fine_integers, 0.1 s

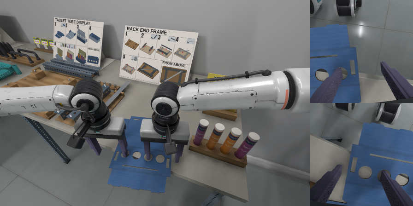R 389 45 12, 0 0 -100, -13 99 0, 86. L 367 224 12, 1 0 -100, -14 99 -1, 85. Base. Camera 151 19 473, 73 16 -67, 22 -98 0
38913,4469,1208,2118,-31294,13,8610,36724,22376,1171,-2241,31199,-69,8547,0,0,0

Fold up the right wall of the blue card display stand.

39185,3980,974,3111,-31230,-49,8601,35475,21708,1030,-3229,31261,34,8562,20,-12,-5
